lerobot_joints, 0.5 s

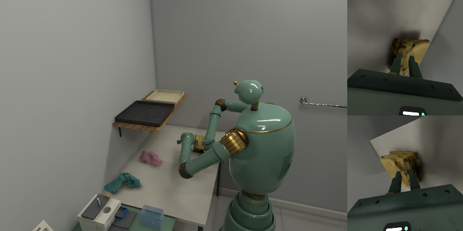R joints 101 -11 -126 100 -148 125 -134, 407 -59 89, 42 -60 -68, -22 66 -72, 20. L joints 50 25 -56 99 80 -67 -85, 502 -17 89, 22 -69 -69, 31 -62 72, 21. Torso joints 306. Base. Camera -336 1103 1010, 62 -66 -43, -74 -67 -3
{"right_j1.pos": 101.2, "right_j2.pos": -10.8, "right_j3.pos": -125.7, "right_j4.pos": 99.8, "right_j5.pos": -147.7, "right_j6.pos": 124.5, "right_j7.pos": -133.6, "right_grip.pos": 19, "left_j1.pos": 49.6, "left_j2.pos": 24.8, "left_j3.pos": -56.4, "left_j4.pos": 98.7, "left_j5.pos": 80.1, "left_j6.pos": -67.3, "left_j7.pos": -84.8, "left_grip.pos": 19, "t1.pos": 305.7, "forward.pos": 0.0, "left.pos": 0.0, "turn_left.pos": 0.0}

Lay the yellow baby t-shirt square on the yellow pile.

{"right_j1.pos": 103.3, "right_j2.pos": -3.6, "right_j3.pos": -120.3, "right_j4.pos": 106.0, "right_j5.pos": -145.5, "right_j6.pos": 119.9, "right_j7.pos": -133.0, "right_grip.pos": 19, "left_j1.pos": 57.2, "left_j2.pos": 22.9, "left_j3.pos": -59.9, "left_j4.pos": 97.7, "left_j5.pos": 84.4, "left_j6.pos": -78.5, "left_j7.pos": -74.6, "left_grip.pos": 19, "t1.pos": 306.1, "forward.pos": 0.0, "left.pos": -0.1, "turn_left.pos": 0.0}
